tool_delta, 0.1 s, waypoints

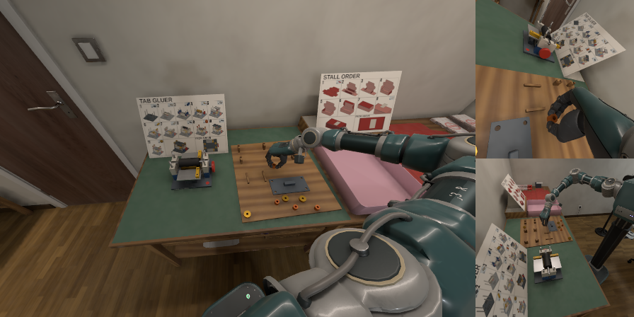R 162 539 459, -1 100 1, -86 -1 51, 9, tips 16 35 124, 24 57 124, 6 61 125, -10 41 58, -21 40 53. Base. Head -30 47. Camera 621, 0 73 68, 100 0 0

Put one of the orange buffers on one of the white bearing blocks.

R521557459500501493491t500508497i499496498m500493497r500501498l500501499 B500500500 E503500
